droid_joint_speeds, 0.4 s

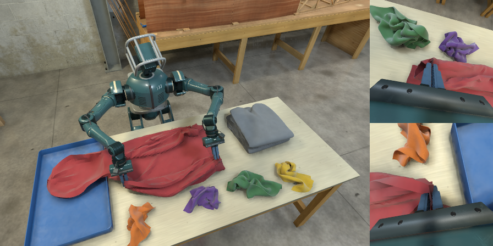R joints 96 37 -90 68 -99 74 32, 658 -260 884, 40 0 -92, 2 -100 0, 7. L joints 102 36 -94 71 -103 69 39, 680 244 941, 57 2 -82, 2 -100 -1, 4. Torso joints 248. Base. Camera 1340 -149 1938, -68 22 -70, 30 95 0

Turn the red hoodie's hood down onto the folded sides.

[0.04, 0.22, -0.01, 0.45, -0.10, 0.01, 0.24, 0.93, 0.22, 0.13, 0.07, 0.43, 0.04, 0.29, 0.24, 1.00, 0.000, 0.000, 0.000, 0.000]
